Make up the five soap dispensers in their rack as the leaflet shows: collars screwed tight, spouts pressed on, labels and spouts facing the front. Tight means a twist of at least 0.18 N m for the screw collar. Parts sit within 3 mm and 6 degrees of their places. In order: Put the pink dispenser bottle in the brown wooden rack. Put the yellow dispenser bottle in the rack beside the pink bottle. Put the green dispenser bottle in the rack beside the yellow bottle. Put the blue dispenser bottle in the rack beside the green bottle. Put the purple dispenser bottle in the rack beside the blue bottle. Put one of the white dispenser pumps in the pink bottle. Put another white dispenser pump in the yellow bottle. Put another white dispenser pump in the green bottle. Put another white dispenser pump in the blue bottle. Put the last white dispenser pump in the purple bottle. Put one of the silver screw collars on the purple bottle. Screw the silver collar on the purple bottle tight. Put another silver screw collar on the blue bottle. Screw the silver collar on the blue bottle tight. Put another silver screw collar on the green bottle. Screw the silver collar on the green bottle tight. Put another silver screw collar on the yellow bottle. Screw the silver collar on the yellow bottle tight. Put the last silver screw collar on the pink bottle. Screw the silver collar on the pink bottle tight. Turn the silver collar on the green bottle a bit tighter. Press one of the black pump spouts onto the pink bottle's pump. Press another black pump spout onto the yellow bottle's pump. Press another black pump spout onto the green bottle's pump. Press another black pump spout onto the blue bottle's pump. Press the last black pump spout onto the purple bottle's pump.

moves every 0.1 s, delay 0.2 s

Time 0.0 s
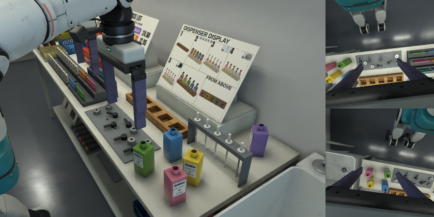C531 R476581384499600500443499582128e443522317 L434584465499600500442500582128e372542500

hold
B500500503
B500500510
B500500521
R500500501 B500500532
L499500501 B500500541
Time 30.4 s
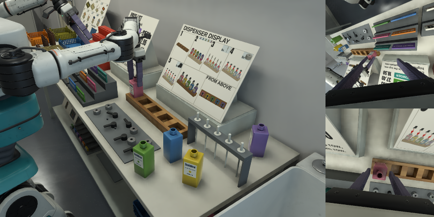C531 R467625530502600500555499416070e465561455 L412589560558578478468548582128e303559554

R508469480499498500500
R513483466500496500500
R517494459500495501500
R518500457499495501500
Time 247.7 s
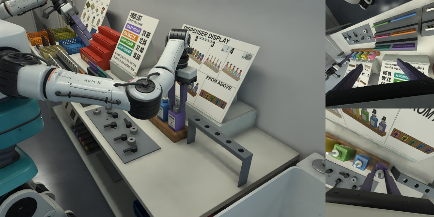C531 R512625462501600501577500436031e487576393 L412589560558578478468548582128e304561554

hold
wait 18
R500500500500502500500
R500500500500506500500
R500500500500509500500
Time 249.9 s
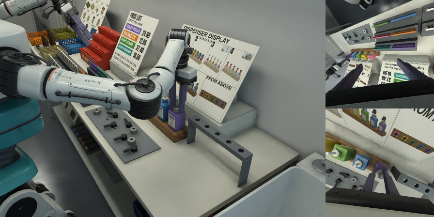C531 R512625462501600501576500435030e487576393 L412589560558578478468548582128e304561554

R500500500500510500500
R500500500500510500500
R500500500500511501504
R500500500500511501500
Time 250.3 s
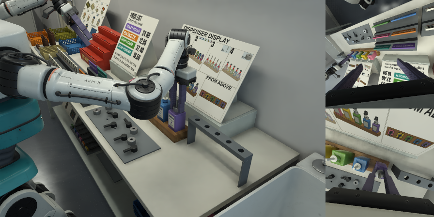C531 R512625462501600501566500425030e487576393 L412589560558578478468548582128e304561554

R500500500500511500500
R500500500500496500500
R500500500500492500504
R500500500
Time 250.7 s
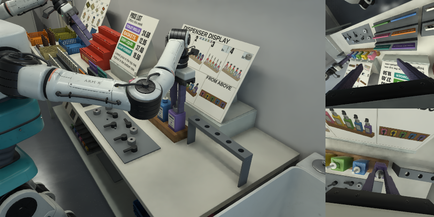C531 R512625462501600501561500421030e487576393 L412589560558578478468548582128e304561554

hold
hold
R500500500500500500518
hold
hold
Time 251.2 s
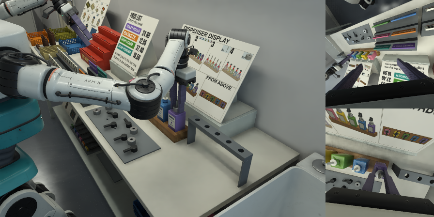C531 R512625462501600501563500422040e487576393 L412589560558578478468548582128e304561554

hold
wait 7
R500493500
R500485500
R499475499500499500500
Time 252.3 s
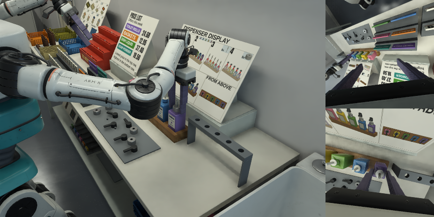C531 R512624462501600501563500422048e487576393 L412589560558578478468548582128e304561554

R497470498500498500500e502482500
R491477496500492500500e501481493
R484489492499486500500e500487488
R480497491499483501500e499494487
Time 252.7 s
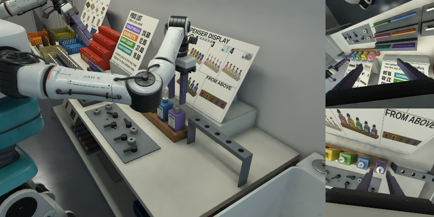C531 R510613461501600501567500426048e487569393 L412589560558578478468548582128e304560554

R480500492500482501500
R480503492500483501500
R479504492499483501500
R480505493499483500500
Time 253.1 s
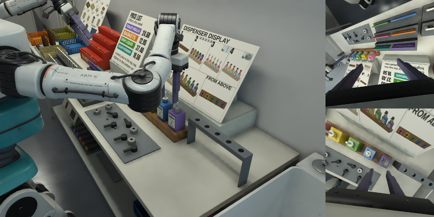C531 R501613457501600501584500446048e487568387 L412589560558578477468548582128e304560554

R480507493500483500503
R481508492500482501500
R481510493500482501500
R481512494500483501500
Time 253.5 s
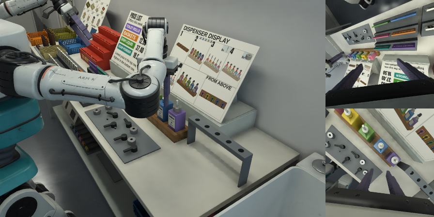C531 R492616454501600500596499471048e486569382 L412589560558578477468548582128e304560554

R481513494500483500496
R482515493500483500500
R482516494500483501500
R482516494500483501506
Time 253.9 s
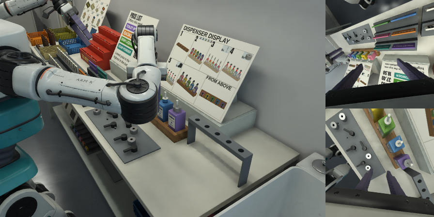C531 R484622451501600501600499498051e485570378 L412589560558578477468548582128e304560554

R482515494500483500500
R481515494500483500500
R482516494500483500500
R483518495500483501500
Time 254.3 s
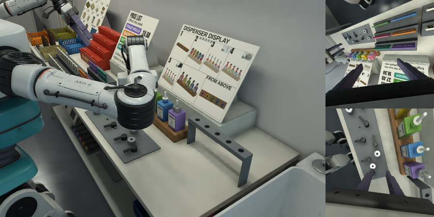C531 R476629448501600501597499525047e483571375 L412589560558578478468548582128e304560554

R485520495500483501500
R490523496500484500500
R494525498500486500500
R498521500500490500500
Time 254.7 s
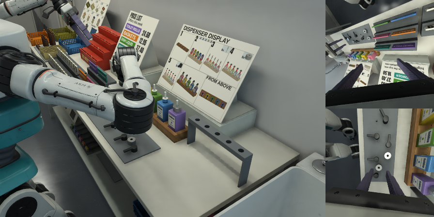C531 R470638446500600501587499549047e482573373 L412589560558578478468548582128e304560554

R500514500500494500500
R500507500500497500500
hold
hold
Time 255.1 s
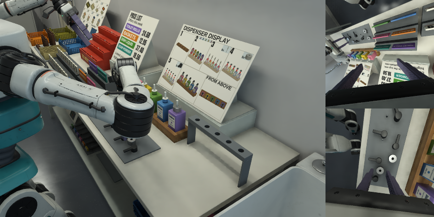C531 R469645446500600500581500558047e482575373 L412589560558578478468548582128e304560554

hold
R500501500
R500503501
R500505501500500500503
R500506501
R500505500
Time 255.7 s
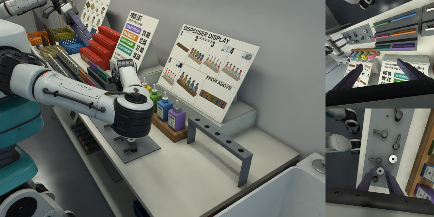C531 R469646446500600500581500558047e482576373 L412589560558578478468548582128e304560554

R500505500500500500497
R500506500
R500506500501501500494
R500505500
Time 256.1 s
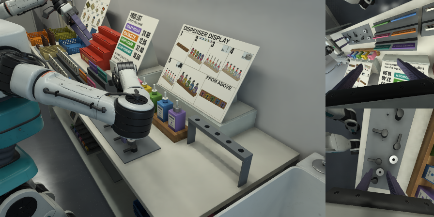C531 R469648447500600500581500558050e482577373 L412589560558578478468548582128e304560554

R500505500500500500504
R500506501
R500505501
R501504500
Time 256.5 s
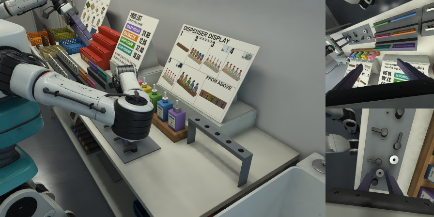C531 R469651447500600501582499558044e482577373 L412589560558578478468548582128e304560554

hold
hold
hold
hold
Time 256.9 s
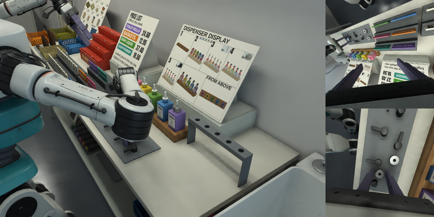C531 R470652447500600501582499558044e482578373 L412589560558578478468548582128e304560554

R500500500500500500460
R500500500500500500460
R500500500500500500460
hold
R500500500500500500490
R500500500500500500490
R500500500500500500490
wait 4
R500493500
R500486500
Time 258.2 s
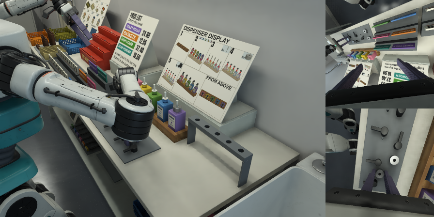C531 R470652447500600501582499558031e482578373 L412589560558578478468548582128e304560554

R501477501500498500500
R502470503500494500500
R505473506500489500500
R507480509499484500500
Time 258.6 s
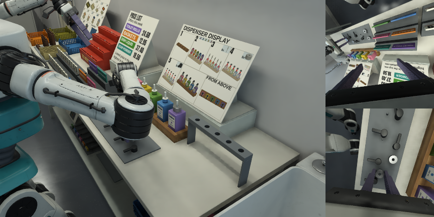C531 R470644447500600501580499560031e482575373 L412589560558578478468548582128e304560554

R508484510499482500500e505495511
R508486510500482500500
R508487509500482500500
R508487510500483500500
